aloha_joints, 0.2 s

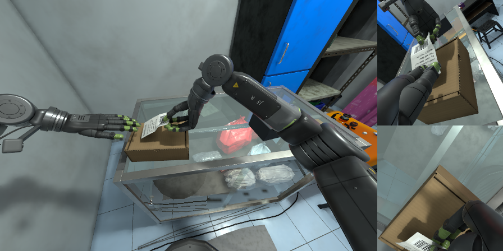R joints 94 10 -61 84 -84 87 -28, 492 137 144, -19 92 -34, 6 -34 -94, 0, tips 15 40 124, 21 51 126, 4 53 125, -12 47 122, -28 49 110. L joints 53 93 -34 115 128 -58 -45, 418 321 87, 10 -17 -98, -48 85 -20, 30, tips 55 -104 75, 27 -144 97, 5 -153 102, -18 -145 98, -40 -123 85. Torso joints 157. Base. Head 8 32. Camera 185 15 424, 71 12 -69, 14 -99 -3
[0.920, 1.629, -0.589, 2.010, 2.227, -1.009, -0.792, 0.31, 0.055, -0.104, 0.075, 0.027, -0.144, 0.097, 0.005, -0.153, 0.102, -0.018, -0.145, 0.098, -0.040, -0.123, 0.085, 1.648, 0.173, -1.068, 1.469, -1.472, 1.525, -0.488, 0.00, 0.015, 0.040, 0.124, 0.021, 0.051, 0.126, 0.004, 0.053, 0.125, -0.012, 0.047, 0.122, -0.028, 0.049, 0.110, 0.157, 0.000, 0.000, 0.000, 0.139, 0.559]

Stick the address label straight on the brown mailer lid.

[0.918, 1.603, -0.592, 1.981, 2.246, -1.030, -0.840, 0.30, 0.055, -0.104, 0.074, 0.027, -0.144, 0.097, 0.004, -0.153, 0.102, -0.018, -0.145, 0.098, -0.039, -0.123, 0.085, 1.639, 0.168, -1.071, 1.455, -1.457, 1.531, -0.464, 0.00, 0.017, 0.046, 0.122, 0.020, 0.046, 0.124, 0.004, 0.051, 0.124, -0.012, 0.047, 0.122, -0.028, 0.049, 0.110, 0.156, 0.000, 0.000, 0.000, 0.140, 0.559]
